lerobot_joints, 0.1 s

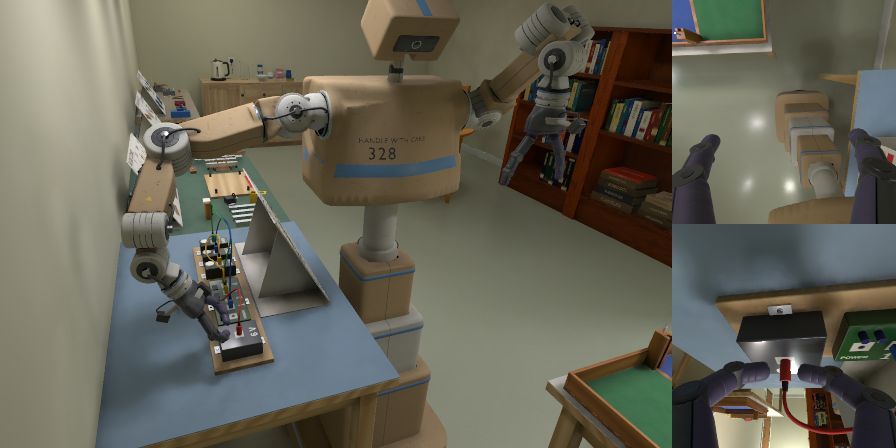R joints 24 82 -57 74 -57 38 -91, 243 -489 62, 10 59 -80, -99 16 0, 24, tips 0 -21 130, 0 20 130. L joints 138 11 -111 86 -84 47 -111, 381 152 417, 0 0 -100, 0 -100 0, 126, tips 0 75 146, 0 -74 147. Torso joints 594. Base. Camera 1051 -572 705, -84 34 -43, 36 93 4
{"right_j1.pos": 24.1, "right_j2.pos": 81.6, "right_j3.pos": -57.2, "right_j4.pos": 73.7, "right_j5.pos": -56.6, "right_j6.pos": 38.2, "right_j7.pos": -91.1, "right_grip.pos": 19, "right_thumb_x.pos": 0.0, "right_thumb_y.pos": -20.9, "right_thumb_z.pos": 129.9, "right_index_x.pos": 0.0, "right_index_y.pos": 19.9, "right_index_z.pos": 130.2, "left_j1.pos": 137.8, "left_j2.pos": 10.6, "left_j3.pos": -111.4, "left_j4.pos": 86.1, "left_j5.pos": -83.9, "left_j6.pos": 47.0, "left_j7.pos": -110.9, "left_grip.pos": 100, "left_thumb_x.pos": 0.0, "left_thumb_y.pos": 74.6, "left_thumb_z.pos": 146.0, "left_index_x.pos": 0.0, "left_index_y.pos": -74.1, "left_index_z.pos": 146.5, "t1.pos": 593.8, "forward.pos": 0.0, "left.pos": 0.0, "turn_left.pos": 0.0}

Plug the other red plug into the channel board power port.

{"right_j1.pos": 21.5, "right_j2.pos": 88.2, "right_j3.pos": -56.5, "right_j4.pos": 78.5, "right_j5.pos": -52.3, "right_j6.pos": 35.6, "right_j7.pos": -84.5, "right_grip.pos": 19, "right_thumb_x.pos": 0.0, "right_thumb_y.pos": -20.5, "right_thumb_z.pos": 129.4, "right_index_x.pos": 0.0, "right_index_y.pos": 20.0, "right_index_z.pos": 130.1, "left_j1.pos": 137.8, "left_j2.pos": 10.7, "left_j3.pos": -111.3, "left_j4.pos": 86.3, "left_j5.pos": -83.9, "left_j6.pos": 46.9, "left_j7.pos": -110.9, "left_grip.pos": 100, "left_thumb_x.pos": 0.0, "left_thumb_y.pos": 74.6, "left_thumb_z.pos": 146.0, "left_index_x.pos": 0.0, "left_index_y.pos": -74.1, "left_index_z.pos": 146.5, "t1.pos": 593.8, "forward.pos": 0.0, "left.pos": 0.0, "turn_left.pos": 0.0}
